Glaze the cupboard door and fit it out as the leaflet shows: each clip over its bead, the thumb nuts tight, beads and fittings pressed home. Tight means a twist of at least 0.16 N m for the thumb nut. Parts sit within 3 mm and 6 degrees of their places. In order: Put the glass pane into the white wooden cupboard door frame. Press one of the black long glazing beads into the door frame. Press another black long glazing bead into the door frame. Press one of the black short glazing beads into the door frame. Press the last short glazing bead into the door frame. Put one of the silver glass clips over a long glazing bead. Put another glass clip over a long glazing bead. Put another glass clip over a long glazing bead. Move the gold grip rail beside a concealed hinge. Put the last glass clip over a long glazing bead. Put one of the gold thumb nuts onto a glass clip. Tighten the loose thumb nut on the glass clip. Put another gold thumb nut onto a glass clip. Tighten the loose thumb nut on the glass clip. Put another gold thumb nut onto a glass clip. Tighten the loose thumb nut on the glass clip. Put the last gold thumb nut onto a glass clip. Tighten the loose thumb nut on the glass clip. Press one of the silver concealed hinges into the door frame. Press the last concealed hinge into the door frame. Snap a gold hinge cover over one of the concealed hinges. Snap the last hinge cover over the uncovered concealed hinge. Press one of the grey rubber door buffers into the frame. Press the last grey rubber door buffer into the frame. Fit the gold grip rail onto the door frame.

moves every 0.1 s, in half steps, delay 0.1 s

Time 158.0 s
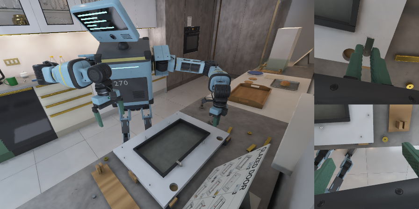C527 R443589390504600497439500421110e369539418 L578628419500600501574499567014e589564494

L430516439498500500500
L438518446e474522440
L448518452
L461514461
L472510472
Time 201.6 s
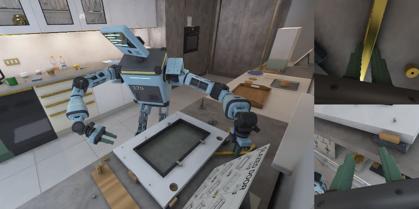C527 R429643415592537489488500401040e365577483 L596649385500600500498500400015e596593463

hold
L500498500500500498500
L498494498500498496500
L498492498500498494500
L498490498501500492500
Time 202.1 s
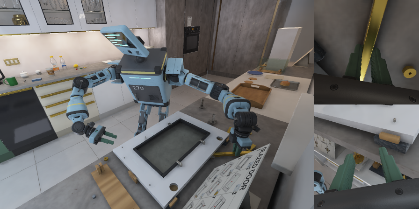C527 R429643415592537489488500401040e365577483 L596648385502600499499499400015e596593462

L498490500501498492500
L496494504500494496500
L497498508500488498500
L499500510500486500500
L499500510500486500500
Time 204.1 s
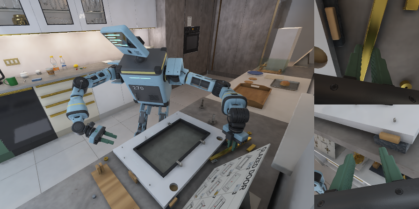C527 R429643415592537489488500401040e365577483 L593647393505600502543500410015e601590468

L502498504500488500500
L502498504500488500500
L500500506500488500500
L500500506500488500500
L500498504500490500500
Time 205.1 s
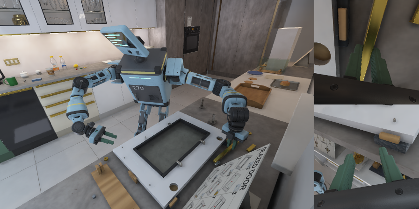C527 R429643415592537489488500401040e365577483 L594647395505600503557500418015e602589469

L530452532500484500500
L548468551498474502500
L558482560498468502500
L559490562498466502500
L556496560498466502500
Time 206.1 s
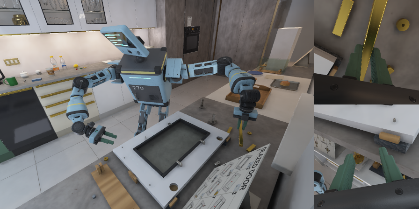C527 R429642415592537489488500401040e365577483 L620637422501600501591500458015e612559494

L522504555500466502500
L506502552500466500500
L496504550500466500500
L491504549500466500500
L491502547500466500500
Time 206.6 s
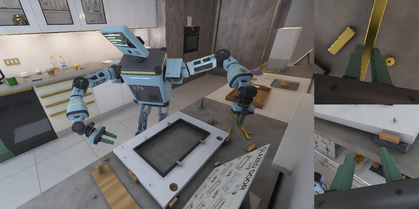C527 R429643415592537489488500401040e365577483 L623638437500600500599500489015e611549504

L489502547500466500500
L489502549502466500500
L489504549502466500500
L489504549500466500500e490476529
L490504551500466500500
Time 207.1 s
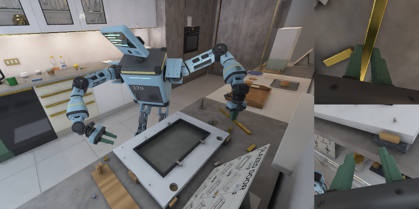C527 R429643415592537489488500401040e365577483 L620639450500600501598500521015e609541511

L490504551500466500500
L487508549500466500500
L485512547500466500500
L481516543502468500500
L476524534502472500500
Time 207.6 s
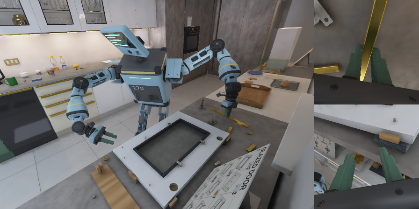C527 R429643415592537489488500401040e365577483 L617642463500600500586500551015e605534517

L476528526500474500500
L477526518500480502500
L483520513500488500500
L488514507500492500500e502504496
L494506502
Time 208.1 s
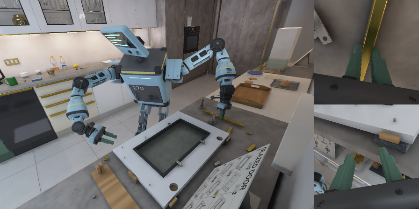C527 R429643415592537489488500401040e365577483 L611648469500600501575499566015e604531514

L498502500500498500500
hold
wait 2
L500500500
L500504500500500500514
L500504500500500500511
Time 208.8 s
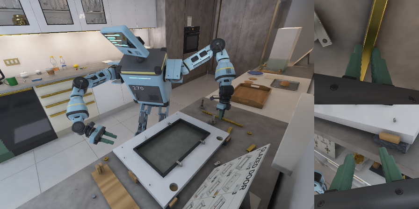C527 R429643415592537489488500401040e365577483 L611649469500600501574500567015e604532514

hold
L500500500
hold
hold
hold
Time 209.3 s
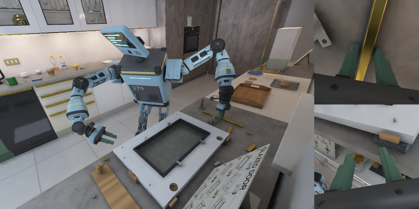C527 R429643415592537489488500401040e365577483 L611649469500600501574499567026e604532514

hold
R491500513502508502500 L498480500
R480498527502518506500 L498460498
R467496540503526508500 L497444484498508500500
R463498549505530508500 L496442468498516500500
R462498555505532510500 L499452452500522500500
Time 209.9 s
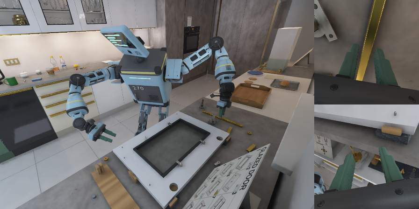C527 R425642420589541479477501403040e357572489 L610642467500600500575500566026e602529517

R462496555505532510500 L498466446500526500500
R461496551505532510500 L498478442500526500500
R461496551507532510500e457480571 L500486442500526500500e518526477
R459496551507532510500e459484571 L500488442500528500500
R458496551505532510500e461490577 L500488440500528500500e513516485
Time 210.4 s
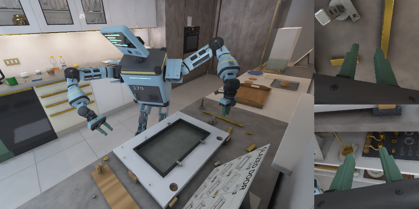C527 R415641435575550456448502414040e341565509 L610633453500600500588500547026e604531514

R457496547507532510500 L494490442500526500500e512526467
R459494541511532507500 L488492445500526500500e514528467
R462490531513530507500 L486494445500528500500
R466486524517530507500e487488547 L484498443500528500500
R469486516520528505500e494488532 L478502445500528500500
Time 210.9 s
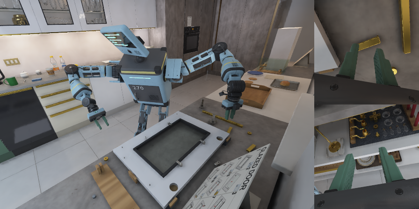C527 R404639446555559440425503434040e333564528 L608630438500600500597500522026e608539506

R473484510522526502500e497482520 L472504448500526500500
R472482508522526502500e501478514 L468504448500526500500
R474478506522526500500e501482512 L468502446498526500500
R472484508524526500500e499492514 L466506448500528500500
R474478504522526502500e499494510 L468502446498528498500
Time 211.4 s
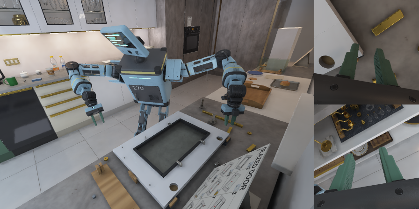C527 R396635450538572442411512457040e332560535 L600631423499600500600501497026e610549495

R474482508522526502500e499498508 L468506448500526500500
R474478506522526502500e498498504 L466504446500528500500
R472482506522526502500 L464506446500528500500
R472480508522526502500e502498498 L466506446498526500500
R474478508522526502500e500504498 L466506448500526500500
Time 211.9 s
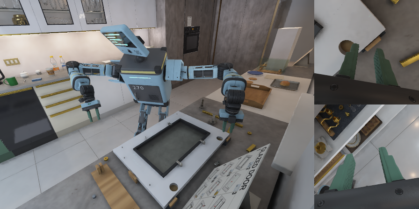C527 R388629451523584451403516483040e332559537 L592632409500600500596500471026e610569483

R475480510522526502500e500504496 L466504446500526498500
R474480508522526502500e501498490 L464504444500526498500
R474480508524528502500 L462504445500528500500
R475480510522528502500 L464504446498528500500
R475482512522526502500 L466508448498528498500
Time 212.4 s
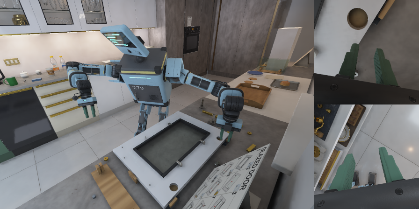C527 R382624454511593466402515511040e332558535 L582633394499600500586501449026e600594468

R475480512522526500500 L468510450500528498500
R475478510522526500500e505496486 L469514452500528500500
R475478510522526502500e505498484 L471520452498526500500
R477478512522526502500 L471522454498526500500
R481480509520522503500 L475524462500524500500
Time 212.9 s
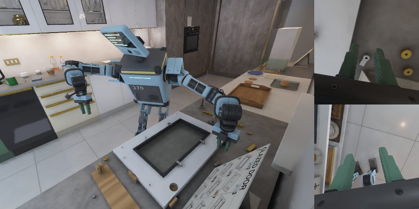C527 R375618457503599484408509537040e333556531 L574637381500600500570500428026e587598455

R484484507518518501500 L480526469500520498500
R488488505514514501500 L486522477498514498500
R490492505508510501500 L491516485498510500500
R494494504506508502500 L493512490500508500500
R496496502 L496506494
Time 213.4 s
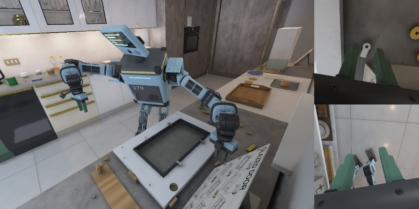C527 R371614459500600498415501552040e335553528 L569643373500600500557500418026e579599449

hold
hold
hold
L500510500
L502520502500502500500
L502528502500504502500
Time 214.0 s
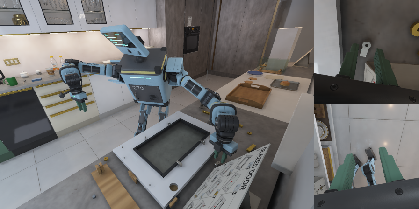C527 R370613459500600500416500554040e335553528 L568644372500600500555500417026e578600448

L502530502
L500524502
L500514500
L500504500
hold
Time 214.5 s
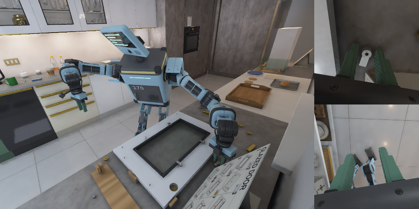C527 R370614459500600500416500554040e335553528 L569650373499600500554500416026e578602449

hold
L500500500
L500500500500502500494
hold
L500500500500500500494
hold
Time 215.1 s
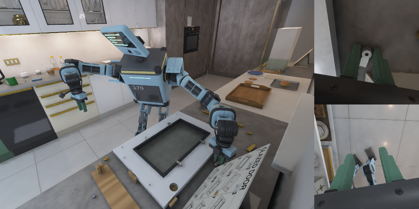C527 R370614459500600500416500554040e335553528 L569650373499600500553500415020e578602449

L500500500500500500495
hold
L500500500500500500495
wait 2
L500476500
L498450502500496500500
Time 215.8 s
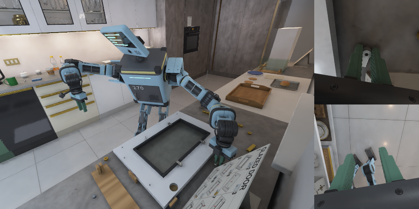C527 R370614459500600500416500554040e335553528 L569650373499600500553500415014e578602449

L485432511500488500500
L467430518500478500500
L452448525500470500500
L440472528500468500500e506498504
L436488529502466500500e508492501
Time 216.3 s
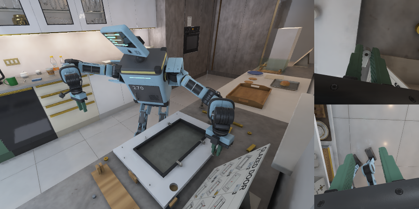C527 R370613459500600500416500554040e335553528 L562635376500600499565500424014e580599449

L436490529502466500500e508486499
L436492529500466502500e506484500
L436492529500464502500e502484498
L436492529500464502500e493494492
L436494529502466502500e489498491
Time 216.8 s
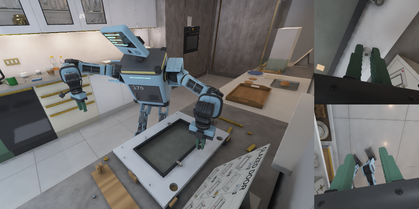C527 R370613459500600500416500554040e335552528 L545632384500600499586500449014e582595450

L436494529502466500500e489494489
L436494531500466500500e489490489
L434496531500464500500e487492487
L432494529500464502500e481496485
L434496529500466502500e477494484
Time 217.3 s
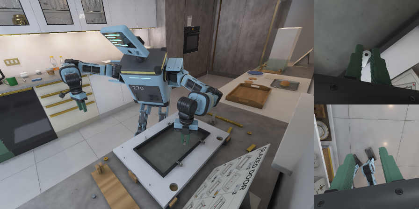C527 R370613459500600500416500554040e335553528 L528631392500600499598500479014e579594447

L436494527500466500500e477492484
L440498526502466500500e473494482
L440502526502466500500e473492482
L440500524500464500500e471494484
L440504524500464500500e467502482
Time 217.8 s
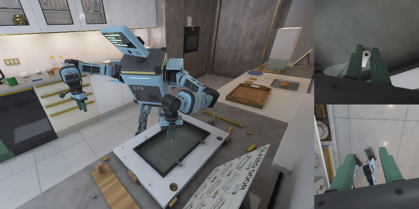C527 R370613459500600500416500554040e335553528 L510630399500600500599500511014e572592442

L441506522500466502500e469496484
L441508522500466502500e467494484
L438504524500466500500e461498483
L438508526500466500500
L436506525500466500500
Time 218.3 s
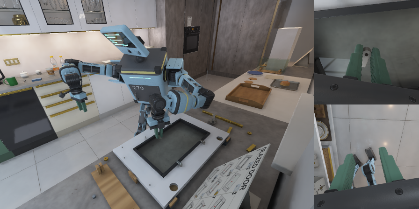C527 R370614459500600500416500554040e335553528 L494632406500600500591500542014e563591437

L437504522500466500500e453500485
L445506522500470500500e461488487
L455502517500474502500e467490490
L469502514500480502500
L477502510500486500500
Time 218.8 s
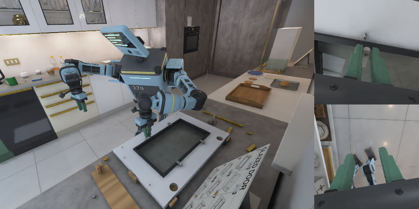C527 R370613459500600500416500554040e335553528 L479633411500600499575501566014e552591434

L486502507500492500500
L492500503500496500500
hold
hold
hold
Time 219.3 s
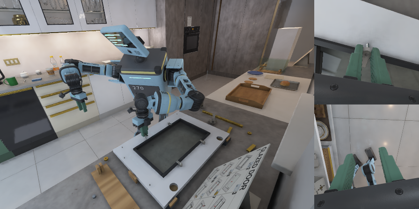C527 R370614459500600500416500554040e335553528 L475633413499600500570501572014e549592433

L500500502
L502502502
L502506502
L502506502
L500506500
L500506500
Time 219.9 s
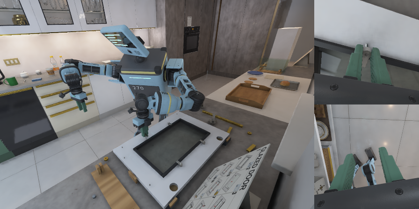C527 R370614459500600500416500554040e335553528 L475634413499600499570501572014e549592433

L500508500
L500508500
L500508500
L500508500
L500512500
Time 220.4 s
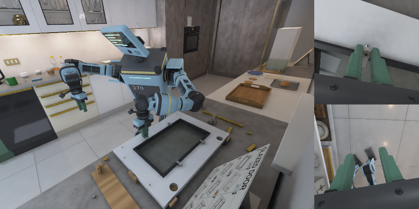C527 R370613459500600500416500554040e335553528 L475636413500600499570501572014e549593434

L500512498
L500510498
L500510500
L500510500
L500510500
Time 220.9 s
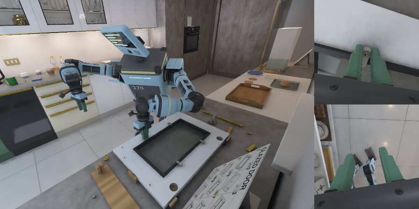C527 R370613459500600500416500554040e335553528 L475639413499600500570501572014e549594434

L500508500
L500508500
L500506500
L500506500
L500500500
hold
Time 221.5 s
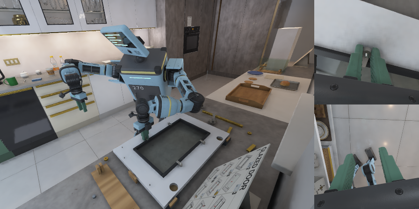C527 R370613459500600500416500554040e335553528 L475641413500600499570501572014e549595434

hold
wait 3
L500500500500498500522
hold
hold
hold
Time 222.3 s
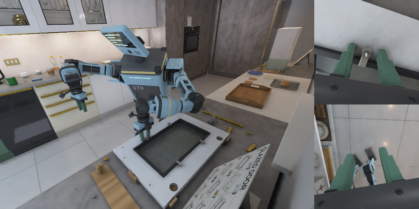C527 R370614459500600500416500554040e335553528 L475641413499600499569501572036e549595434

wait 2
L500474500
L506450500
L538446503502502498500
L575460509
L595478509
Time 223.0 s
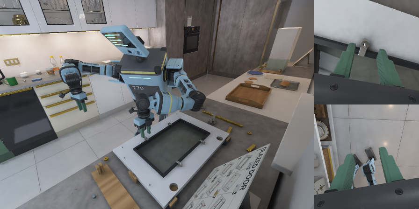C527 R370614459500600500416500554040e335553528 L479633414500600500569500572036e552592434

L603492507
L601500509
L601502509
L601500509500502500500
L601500507
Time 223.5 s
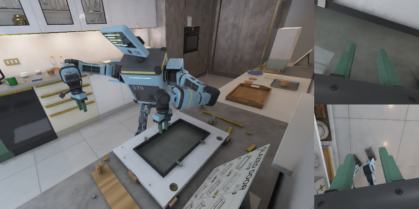C527 R370614459500600500416500554040e335553528 L505630416500600500570500572036e576589444

L599500507
L601500507
L599500509
L601502511
L599502509
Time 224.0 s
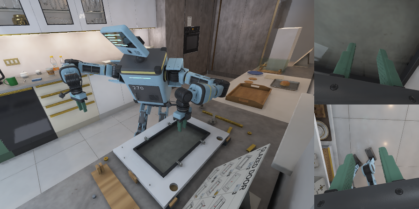C527 R370614459500600500416500554040e335553528 L533630418500600500570500571036e596584461

L601500507
L599498505500502500500
L600498503
L601500505
L601500509
